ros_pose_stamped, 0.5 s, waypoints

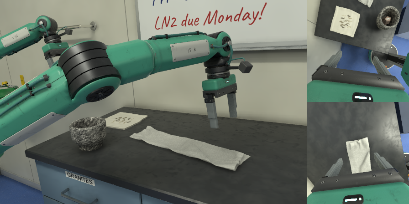R 575 -732 979, -4 -13 -99, -98 21 1, 100. L 620 -18 1106, 2 -31 -95, -100 -8 0, 100. Camera -113 -935 1228, 81 52 -26, 52 -85 -8
right_pose: {position: {x: 0.5748, y: -0.7322, z: 0.9785}, orientation: {x: 0.626, y: -0.777, z: 0.041, w: 0.057}}
right_gripper: {position: 0.1004}
left_pose: {position: {x: 0.6199, y: -0.0181, z: 1.1056}, orientation: {x: 0.727, y: -0.669, z: 0.115, w: 0.109}}
left_gripper: {position: 0.1001}

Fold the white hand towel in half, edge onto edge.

right_pose: {position: {x: 0.5871, y: -0.7658, z: 0.9150}, orientation: {x: 0.625, y: -0.775, z: 0.057, w: 0.080}}
right_gripper: {position: 0.0281}
left_pose: {position: {x: 0.6199, y: -0.0182, z: 1.1055}, orientation: {x: 0.727, y: -0.669, z: 0.115, w: 0.109}}
